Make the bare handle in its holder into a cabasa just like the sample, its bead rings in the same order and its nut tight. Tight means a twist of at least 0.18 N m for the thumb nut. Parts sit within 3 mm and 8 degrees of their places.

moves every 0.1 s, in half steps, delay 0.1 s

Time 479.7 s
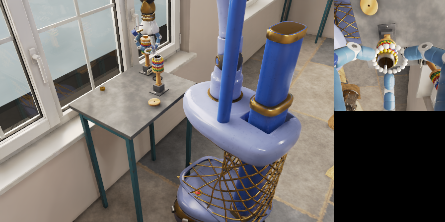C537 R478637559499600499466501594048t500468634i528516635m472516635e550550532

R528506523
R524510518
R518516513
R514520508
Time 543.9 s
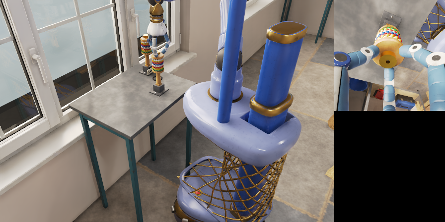C537 R483641563500600501571501430036t500474647i522513646m477513647e562574581

Rt500504498i496498498m505497498
Rt500503500i498499500m502499500
Rt500505500i497498500m504498500
Rt500503501i498499501
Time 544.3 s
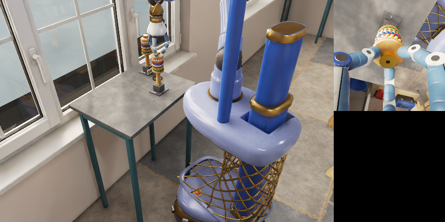C537 R483641563500600501571501430030t500477646i520512646m480512646e562574581

Rt500504500i497498500m504498500
Rt500499500i497498500m500499500
Rt500499500i496498500m499500500
Rm499500500
Ri496498501
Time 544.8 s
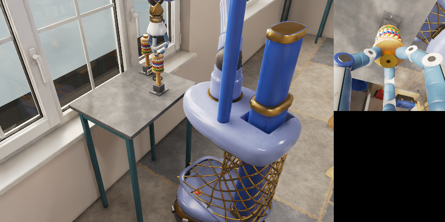C537 R483641563500600501571501429026t500478647i517509646m481511647e562574581

Ri496498500
Rt500503499i498499499m503498499
Rt500506498i494497496m508496497
Rt500507497i494496496m509495496
Rt500507497i492495496m509495496
Rt500507497i491495496m509495496
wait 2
R499498499500520500500
